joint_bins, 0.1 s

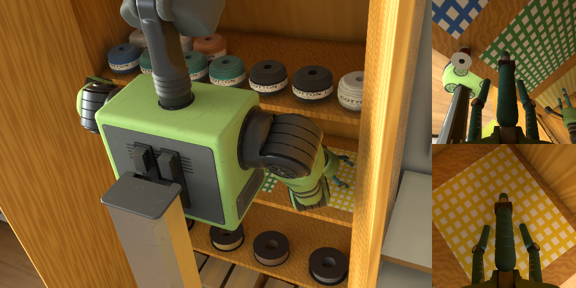R joints 26 -1 -27 52 -30 -58 44, 595 -185 26, 54 -38 -75, -19 -93 33, 72. L joints 61 49 -104 95 -131 43 -37, 477 213 66, 30 -13 -94, 92 -20 32, 63. Torso joints 945. Camera -535 -449 1073, 67 43 -61, 45 -88 -13

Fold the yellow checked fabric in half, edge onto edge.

119 128 125 141 125 122 129 181 128 128 128 127 128 128 128 158 128
